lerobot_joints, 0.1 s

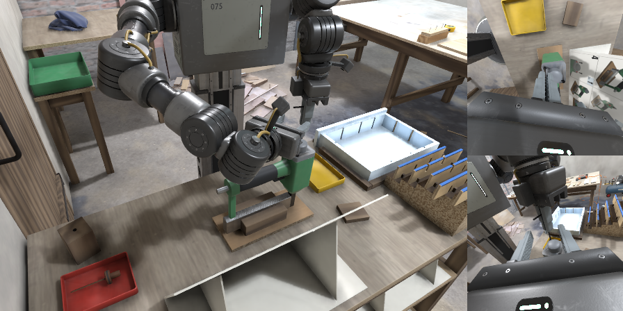R joints 89 17 -106 60 -9 84 -113, 557 -8 307, -61 77 -17, 79 62 -1, 51. L joints 124 3 -121 97 -57 31 -98, 513 52 275, 0 0 -100, 98 -20 0, 3. Torso joints 756. Base. Camera 1093 -322 687, -75 25 -61, 31 95 1
{"right_j1.pos": 89.3, "right_j2.pos": 17.1, "right_j3.pos": -106.1, "right_j4.pos": 59.7, "right_j5.pos": -9.5, "right_j6.pos": 84.0, "right_j7.pos": -112.9, "right_grip.pos": 46, "left_j1.pos": 124.3, "left_j2.pos": 3.1, "left_j3.pos": -121.3, "left_j4.pos": 96.9, "left_j5.pos": -57.1, "left_j6.pos": 30.6, "left_j7.pos": -98.0, "left_grip.pos": 3, "t1.pos": 756.4, "forward.pos": 0.0, "left.pos": 0.0, "turn_left.pos": 0.0}

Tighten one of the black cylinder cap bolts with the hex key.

{"right_j1.pos": 89.3, "right_j2.pos": 17.1, "right_j3.pos": -106.1, "right_j4.pos": 59.8, "right_j5.pos": -9.5, "right_j6.pos": 83.9, "right_j7.pos": -112.9, "right_grip.pos": 46, "left_j1.pos": 121.6, "left_j2.pos": 4.4, "left_j3.pos": -116.4, "left_j4.pos": 96.4, "left_j5.pos": -62.9, "left_j6.pos": 28.8, "left_j7.pos": -68.0, "left_grip.pos": 0, "t1.pos": 756.4, "forward.pos": 0.0, "left.pos": 0.0, "turn_left.pos": 0.0}
